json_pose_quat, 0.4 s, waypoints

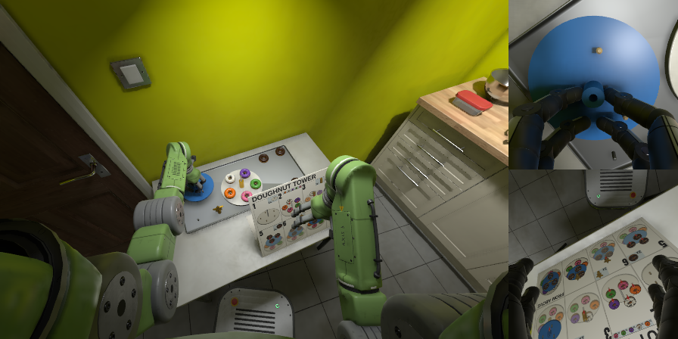R 348 -172 281, 0 0 -100, 0 100 0, 126, tips 18 -74 147, 18 74 147, -18 74 147, -18 -74 147. L 556 323 66, 1 0 -100, -6 -100 0, 20, tips 18 17 147, 18 -18 147, -18 -10 145, -18 11 145. Base. Camera 106 7 879, 58 5 -81, 8 -100 0
{"right": {"position": [0.348, -0.172, 0.281], "rotation": [0.001, 0.000, -1.000, 0.000], "gripper": 0.126, "thumb": [0.018, -0.074, 0.147], "index": [0.018, 0.074, 0.147], "middle": [-0.018, 0.074, 0.147], "ring": [-0.018, -0.074, 0.147]}, "left": {"position": [0.556, 0.323, 0.066], "rotation": [0.002, 0.999, -0.032, 0.003], "gripper": 0.020, "thumb": [0.018, 0.017, 0.147], "index": [0.018, -0.018, 0.147], "middle": [-0.018, -0.010, 0.145], "ring": [-0.018, 0.011, 0.145]}, "base": [0.000, 0.000, 0.000]}

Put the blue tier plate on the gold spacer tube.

{"left": {"position": [0.556, 0.320, 0.091], "rotation": [0.002, 0.999, -0.032, 0.002], "gripper": 0.004, "thumb": [0.018, 0.015, 0.146], "index": [0.017, -0.015, 0.146], "middle": [-0.018, -0.011, 0.146], "ring": [-0.018, 0.012, 0.146]}}
